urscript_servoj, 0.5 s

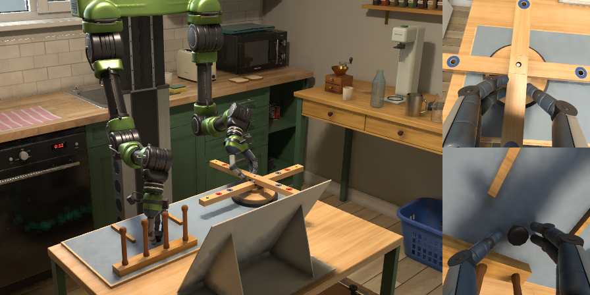R joints 8 27 80 -19 -82 -143, 642 -319 36, -11 12 -99, -68 72 16, 45, tips 0 -32 145, 12 31 147, -12 31 146. L joints -9 -7 125 31 -79 97, 519 120 88, 54 7 -84, 10 -99 -2, 23, tips 0 21 144, 12 -20 146, -12 -20 146. Torso joints 634. Base. Camera 1964 -978 847, -78 53 -34, 56 83 0
servoj([0.1357, 0.4656, 1.3936, -0.3291, -1.4283, -2.4910]) # right
rq_move(163) # right
set_thumb([0.000, -0.032, 0.145]) # right
set_index([0.012, 0.031, 0.147]) # right
set_middle([-0.012, 0.031, 0.146]) # right
servoj([-0.1496, -0.1226, 2.1835, 0.5413, -1.3759, 1.6891]) # left
rq_move(208) # left
set_thumb([0.000, 0.021, 0.144]) # left
set_index([0.012, -0.020, 0.146]) # left
set_middle([-0.012, -0.020, 0.146]) # left
set_torso([0.634])
set_base([0.000, 0.000, 0.0000])

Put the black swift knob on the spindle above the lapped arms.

servoj([0.1358, 0.4648, 1.3954, -0.3290, -1.4290, -2.4913]) # right
rq_move(201) # right
set_thumb([0.000, -0.022, 0.145]) # right
set_index([0.012, 0.022, 0.147]) # right
set_middle([-0.012, 0.021, 0.146]) # right
servoj([-0.1427, -0.1072, 2.1607, 0.5511, -1.3960, 1.7149]) # left
rq_move(238) # left
set_thumb([0.000, -0.006, 0.132]) # left
set_index([0.012, 0.006, 0.135]) # left
set_middle([-0.012, 0.005, 0.135]) # left
